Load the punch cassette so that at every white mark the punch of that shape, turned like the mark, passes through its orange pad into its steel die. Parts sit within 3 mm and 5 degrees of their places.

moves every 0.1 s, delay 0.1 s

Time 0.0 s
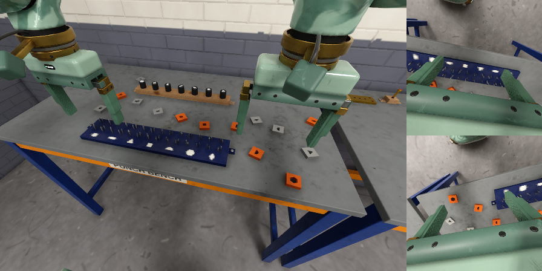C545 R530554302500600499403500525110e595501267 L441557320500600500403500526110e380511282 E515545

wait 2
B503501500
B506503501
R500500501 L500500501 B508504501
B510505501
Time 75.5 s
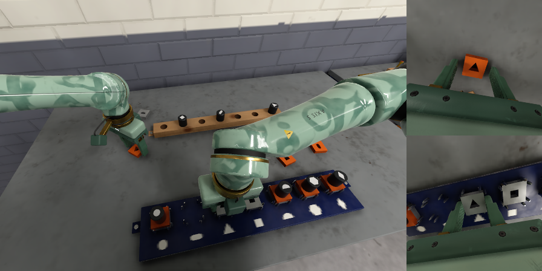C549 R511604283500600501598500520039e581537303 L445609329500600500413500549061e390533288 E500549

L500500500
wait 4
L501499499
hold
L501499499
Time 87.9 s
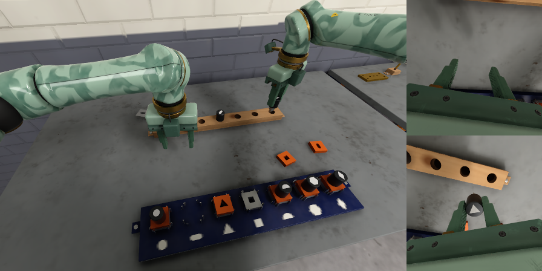C549 R555585357501600501579499561029e594524296 L480593322500600500600500502060e412542301 E500549

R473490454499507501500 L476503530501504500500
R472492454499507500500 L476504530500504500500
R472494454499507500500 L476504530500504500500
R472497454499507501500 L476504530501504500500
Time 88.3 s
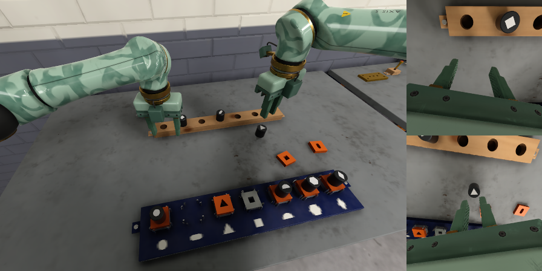C549 R542581336501600501586499551021e601520291 L468595337500600499600500495060e408546299 E500549

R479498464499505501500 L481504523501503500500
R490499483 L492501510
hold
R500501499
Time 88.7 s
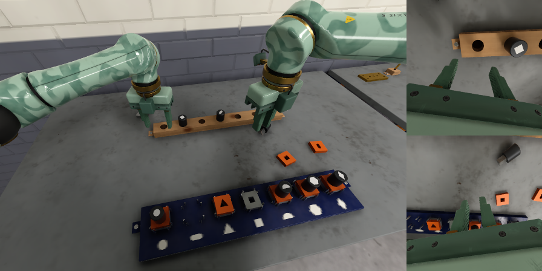C549 R537580326500600500588500547021e601519291 L463596343500600499600500492060e407548298 E500549

hold
hold
R504501506500497500540
R509503514500493500540
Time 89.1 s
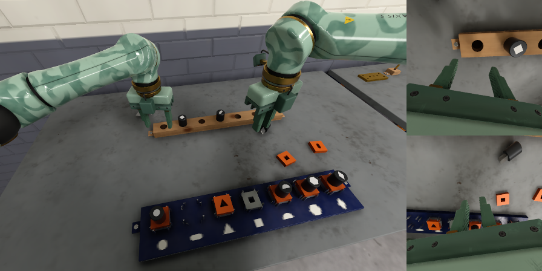C549 R537580327500600500588500548021e601520291 L463596343500600500600500492060e407548298 E500549

R515510523500489500540
R518517528500486500515
R520523531500485500500
R520525532500485500500
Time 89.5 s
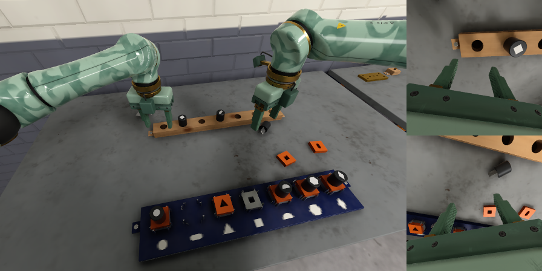C549 R543586337500600499578501563071e601522292 L463596343500600500600500492060e407548298 E500549

R518525530501486500500
R516524526501487500500
R512521518501491499500
R507516512501494499500
